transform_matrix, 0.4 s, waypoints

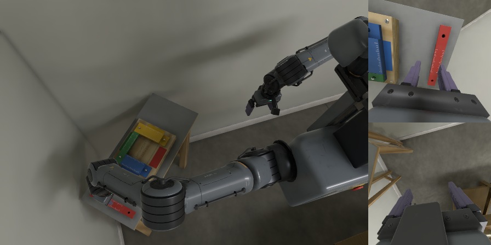R 314 64 195, 0 0 -100, 0 -100 0, 94. L 158 733 77, -1 0 -100, -73 68 0, 45. Base. Camera -110 548 1132, 43 -15 -89, -28 -96 3
right matrix: 1.000 0.000 0.000 0.314 0.000 -1.000 0.001 0.064 0.000 -0.001 -1.000 0.195; gripper: 0.094
left matrix: -0.681 -0.732 -0.006 0.158 -0.732 0.681 -0.003 0.733 0.006 0.002 -1.000 0.077; gripper: 0.045
base: 0.000 0.000 0.000

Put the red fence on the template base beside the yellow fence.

right matrix: 1.000 0.000 0.000 0.314 0.000 -1.000 0.000 0.063 0.000 0.000 -1.000 0.195
left matrix: -0.681 -0.732 -0.005 0.138 -0.732 0.681 0.001 0.751 0.003 0.004 -1.000 0.056
